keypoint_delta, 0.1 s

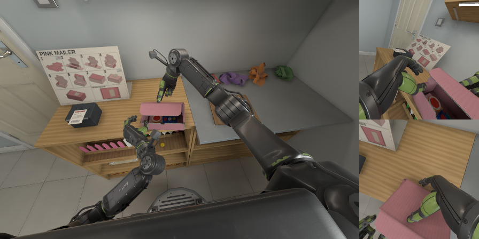R -105 422 463, -37 71 -59, -14 59 80, 96, tips 15 -12 123, 24 106 124, 7 106 126, -10 41 66, -22 39 60. L -179 428 327, 1 37 93, 95 29 -13, 30, tips 15 -24 125, 24 -69 126, 7 -70 125, -10 -40 66, -21 -38 60. Base. Head -8 52. Camera 542, 0 79 62, 100 0 0

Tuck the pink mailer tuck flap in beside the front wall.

R500501500499500500499499500t499501500i500500500m500500500r500500500l500500499 L500488480507508493514496502t500500500i500500500m499500500r500500500l500499499 B500500500
